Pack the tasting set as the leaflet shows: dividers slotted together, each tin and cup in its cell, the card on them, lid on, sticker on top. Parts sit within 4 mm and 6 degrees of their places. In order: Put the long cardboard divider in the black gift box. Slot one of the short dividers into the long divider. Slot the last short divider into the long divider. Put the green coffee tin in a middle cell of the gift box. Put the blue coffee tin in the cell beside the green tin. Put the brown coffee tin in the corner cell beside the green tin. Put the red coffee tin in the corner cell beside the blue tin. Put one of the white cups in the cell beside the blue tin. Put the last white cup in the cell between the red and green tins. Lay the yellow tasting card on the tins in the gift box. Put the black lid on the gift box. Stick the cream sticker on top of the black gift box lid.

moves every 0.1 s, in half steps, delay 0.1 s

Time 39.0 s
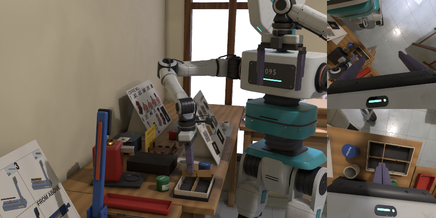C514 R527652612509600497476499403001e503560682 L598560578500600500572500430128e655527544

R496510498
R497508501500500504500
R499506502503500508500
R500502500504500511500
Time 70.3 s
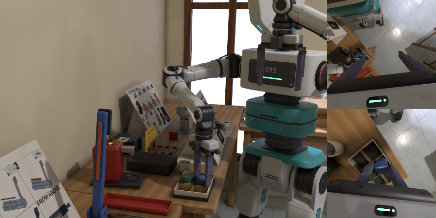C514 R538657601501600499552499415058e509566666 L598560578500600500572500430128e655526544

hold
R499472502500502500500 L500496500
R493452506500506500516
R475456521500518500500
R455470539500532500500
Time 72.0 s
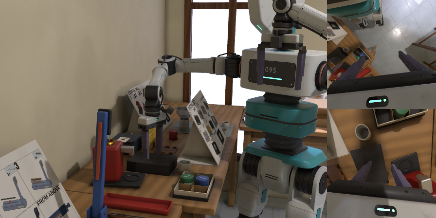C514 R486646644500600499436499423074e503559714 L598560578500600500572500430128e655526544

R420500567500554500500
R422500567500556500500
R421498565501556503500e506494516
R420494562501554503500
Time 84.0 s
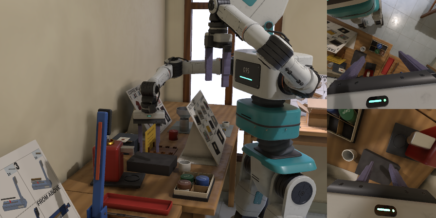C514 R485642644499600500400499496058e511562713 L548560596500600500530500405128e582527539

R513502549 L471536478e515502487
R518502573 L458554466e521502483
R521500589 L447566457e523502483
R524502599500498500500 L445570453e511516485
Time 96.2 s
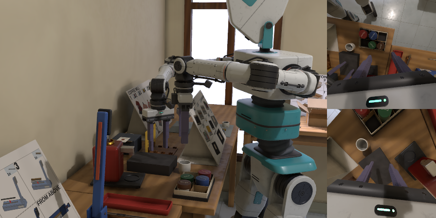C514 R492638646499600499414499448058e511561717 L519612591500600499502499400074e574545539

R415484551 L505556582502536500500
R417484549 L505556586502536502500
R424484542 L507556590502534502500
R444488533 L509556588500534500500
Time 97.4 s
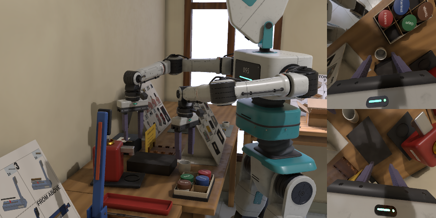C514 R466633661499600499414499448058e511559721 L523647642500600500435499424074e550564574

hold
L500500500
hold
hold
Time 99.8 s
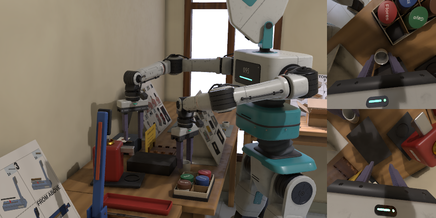C514 R466633661499600499414499448058e511559721 L523657643500600500435500424051e551570576

L508446467498476500500e506462466
L511442447500462500500e513460449
L512438435500452500500e522458433
Re498496500 L512440427500448498500
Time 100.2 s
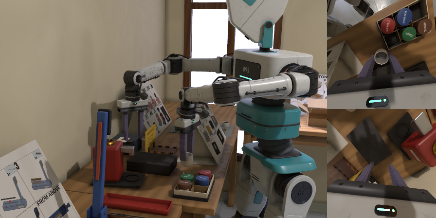C514 R466633661499600499414499448058e511559721 L525645634499600500453500412051e552563569

L515456421500448498500
L519476415500446498500
L521494409500446498500
L519500407500448498500
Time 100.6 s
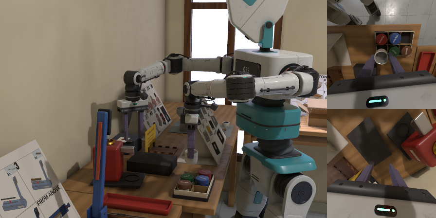C514 R466633661499600499414499448058e511558721 L529637617499600500493500400051e560556552

L517506407498448498500
L517510407498448498500
L517514413500450500500
L516518423500456500500
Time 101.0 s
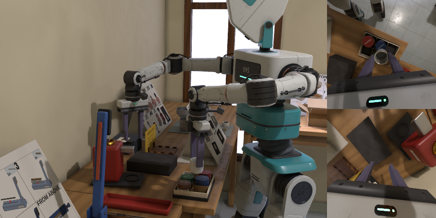C514 R466633661499600499414499448058e511558721 L533638596500600500533500405051e573557537

L509522447498470500500
R500500500 L504524472498484500500
L501516488
L500506496
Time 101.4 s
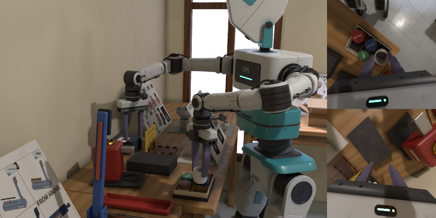C514 R466633661499600499414499449058e511558721 L535643586500600499551500414051e582559531

hold
hold
hold
L500512500
L500526500
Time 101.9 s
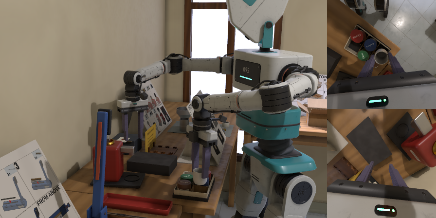C514 R466633661499600500414499448058e511558721 L535644586499600499551500414051e582559531

L498534500
L498534500
L500536500
L498534500500500500500
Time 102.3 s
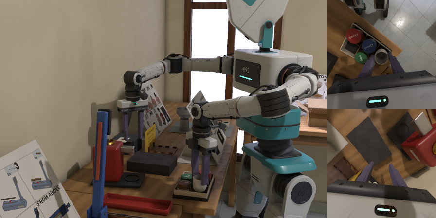C514 R466633661499600500414499448058e511558721 L535651586500600499550500414051e581563531

L500528500
L500520500500500500514
L502510500500500500507
hold
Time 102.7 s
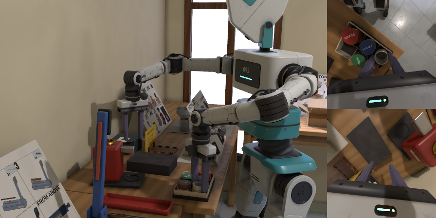C514 R466633661499600500414499448058e511558721 L535657586500600499551499414051e581566532

hold
hold
hold
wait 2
R498500526500506500516 L498478500
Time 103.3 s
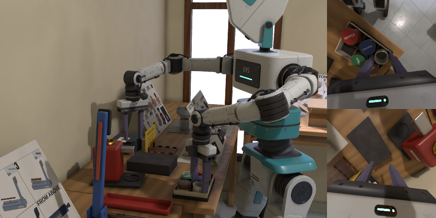C514 R466633661499600500414499448058e511558721 L535657586500600499550499414058e581566532

R495500554500514500500 L496458498
R489500581500522500500 L492444496500502500500
R486502597500526500500 L485438491500506500500e502464496
R486506605500528500500 L475432479500510498500
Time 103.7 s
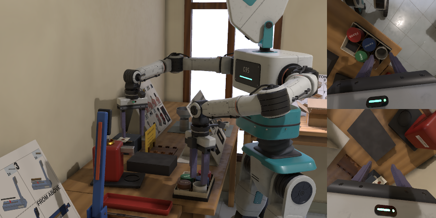C514 R465633674499600500409499460074e513558729 L533647585499600499549500413058e581562531

R486508609500528498500 L464426468500514498500
R488508607500528498500 L458422462500516500500
R488510605500528500500e527498557 L458424462500516500500
R488510605500528500500e527496551 L460428466500514500500
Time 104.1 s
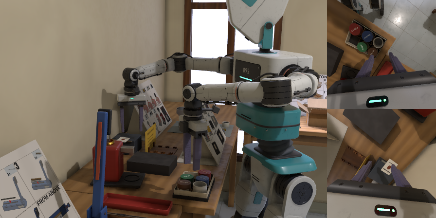C514 R462635698499600499402499480074e518560744 L525630578500600500540500408058e582555531

R484510607502528500500 L462436470500514500500
R484518605502528500500 L471450478498512500500
R484526603500528500500 L481464485498506500500
R484532601500526500500 L492484492500502500500
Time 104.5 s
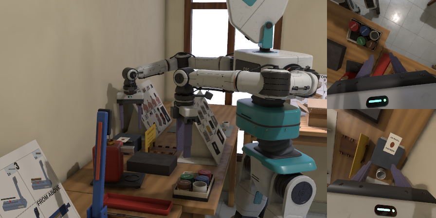C514 R458639722499600500400499502074e524560754 L518617572500600500531500405058e581549532

R487536591502524500500 L498496496
R491538561502518500500
R496538528
R498524508500502502500
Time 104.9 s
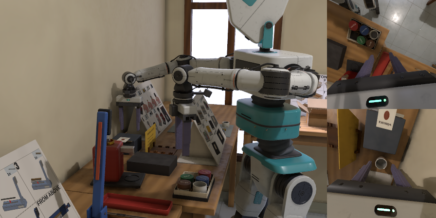C514 R456647738500600500402500518074e526563757 L518616572500600500530500405058e581548532

hold
L500500500
hold
hold
hold
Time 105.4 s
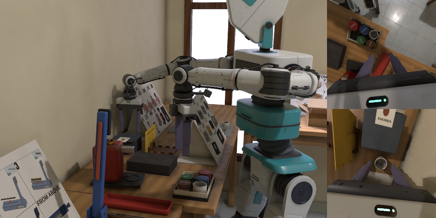C514 R456649738499600500402499518074e526564757 L518616571500600500530500405058e581548532

R502520500
R504538500
R502542500
R500534500
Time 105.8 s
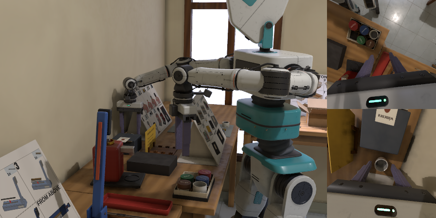C514 R456654739499600500402499518074e526566757 L518616572500600500530500405058e581548532

R500520500
hold
R500500500
R500500500502500500470
hold
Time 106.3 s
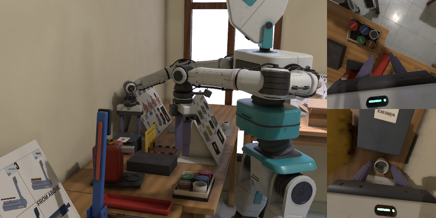C514 R456658738499600500402499518074e526568756 L518616572500600500530500405058e581548532

R500500500500500500500
hold
hold
hold
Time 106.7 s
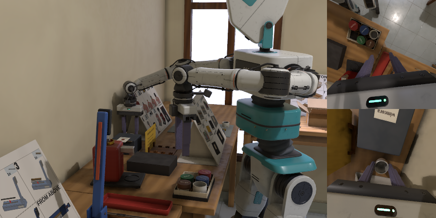C514 R456658739499600500402499518051e526568755 L518616572500600500530500405058e581548532

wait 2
R504476496
R508450492500498500500
R515428477500494500500
R520416465500490498500
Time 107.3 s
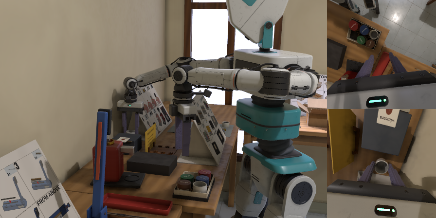C514 R457652738499600501401498517051e527566757 L518616572500600500530500405058e581548532

R526412456500486498500
R531414450500486498500e511464511 Le500500500
R536424438500486500500
R544440423498484498500
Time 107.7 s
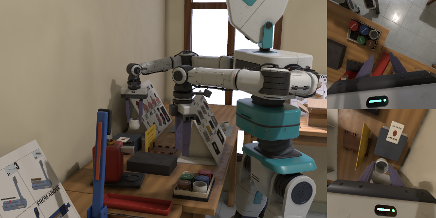C514 R463631727498600501400498507051e530559761 L518616572500600500530500405058e581548532

R549462413500484498500
R553482407500486498500
R555494405500486498500
R555500405498486498500
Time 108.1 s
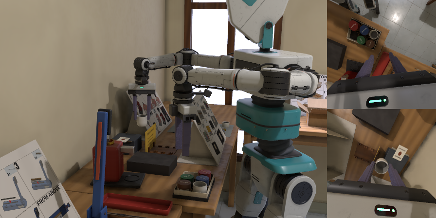C514 R475624708498600501400498495051e529555760 L518616572500600500530500405058e581548532

R557500405498486498500e478492471
R557498407498486500500e476486465
R555496409500486500500e472494458
R555498409500486498500e469496450
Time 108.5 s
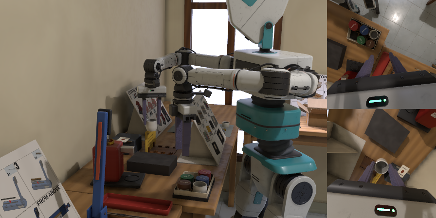C514 R487624687498600500401498484051e524554754 L518616572500600500530500405058e581548532

R553500409498486498500
R553500409498486500500
R555498407498486500500
R555498407500486500500
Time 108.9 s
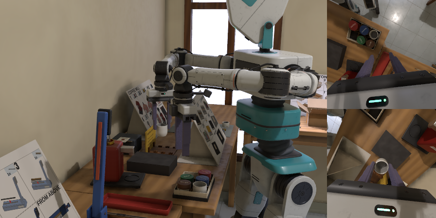C514 R499624667498600500404499474051e517553741 L518616572500600500530500405058e581548532

R555498405500486498500
R552498403498486498500
R553502407498486500500
R551510411498486500500e491498414
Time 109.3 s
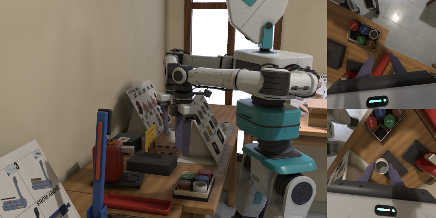C514 R511623646499600500407499464051e512553723 L518616571500600500530500405058e581548532

R551528413498486500500
R549546417498486500500
R544560425500486500500
R536566436498488500500
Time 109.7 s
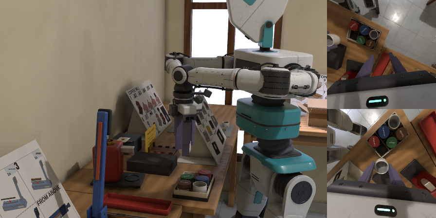C514 R523631627499600500411499454051e511555702 L518616571500600500530500405058e581548532

R524558459498492500500
R511544483498496500500
R504522496498498500500
R500506500
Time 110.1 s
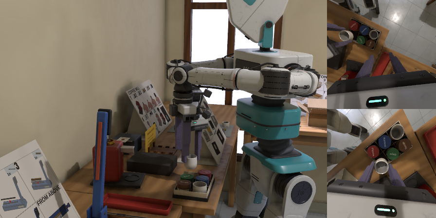C514 R527643619499600500414499449051e513562692 L518616572500600500530500405058e581548532

R500500500
hold
hold
R500514500
R500528500500498500500
